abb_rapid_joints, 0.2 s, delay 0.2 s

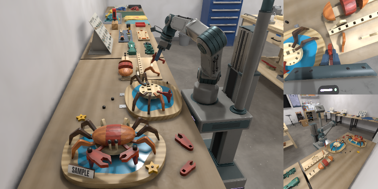R joints 114 -50 46 134 53 80 -65, 341 -120 148, 34 -7 -94, -33 -94 -5, 10. Torso joints 393. Base. Camera 594 1050 593, -12 -86 -50, -99 14 0
MoveAbsJ [113.7,-50.0,46.3,133.7,53.4,80.2,-64.6], vmax, fine, tool0;
g_MoveTo 10.4;
Set_torso [392.6];
Set_base [0.0,0.0,0.0];

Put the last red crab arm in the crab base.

MoveAbsJ [115.2,-57.9,45.3,133.6,54.1,85.7,-47.3], vmax, fine, tool0;
g_MoveTo 0.3;
